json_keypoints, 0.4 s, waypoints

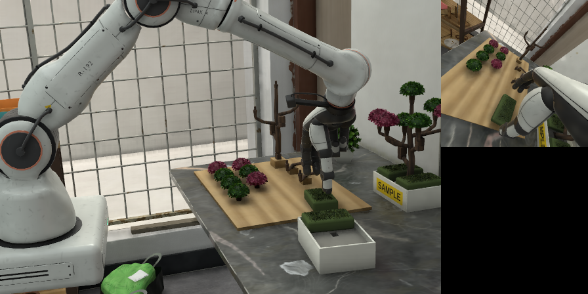R 672 162 78, -1 -1 -100, 2 100 -1, 108, tips 21 1 177, 33 131 178, 9 131 178, -14 57 93, -30 55 85. Base. Camera 289 -1169 544, 11 96 -27, 99 -13 -6
{"arm": {"points": [673.9, 163.0, 197.9, 671.3, 97.8, 78.6, 673.6, 225.8, 77.3], "thumb": [21.3, 1.4, 177.0], "index": [33.5, 130.6, 178.3], "middle": [9.1, 130.8, 178.1], "ring": [-13.7, 57.3, 93.3], "little": [-30.3, 55.5, 84.9]}, "base": [0.0, 0.0, 0.000]}

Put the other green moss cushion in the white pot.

{"arm": {"points": [674.6, 161.1, 157.6, 673.0, 97.0, 37.7, 675.6, 224.9, 37.5], "thumb": [21.4, 1.5, 177.0], "index": [33.4, 130.7, 178.3], "middle": [9.1, 131.0, 178.1], "ring": [-13.7, 57.3, 93.4], "little": [-30.2, 55.6, 84.9]}, "base": [0.0, 0.1, 0.000]}
